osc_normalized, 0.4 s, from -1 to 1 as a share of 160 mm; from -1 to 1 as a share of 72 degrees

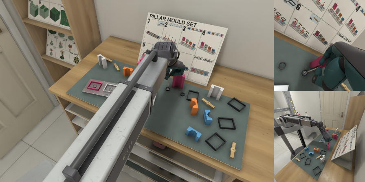R 716 242 103, -9 0 -100, 100 4 -9, 0, tips 18 36 104, 19 60 104, 6 36 87, -9 32 79, -18 32 70. Base. Camera 158 -107 710, 46 49 -74, 70 -71 -3

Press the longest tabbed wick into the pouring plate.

[0.002, 0.001, -0.036, 0.000, 0.000, 0.000, 1.00, 0.000, 0.013, 0.000, 0.002, -0.033, -0.007, 0.000, 0.000, 0.000, 0.000, 0.000, 0.000, 0.000, 0.000, 0.000, 0.000, 0.000, 0.000]
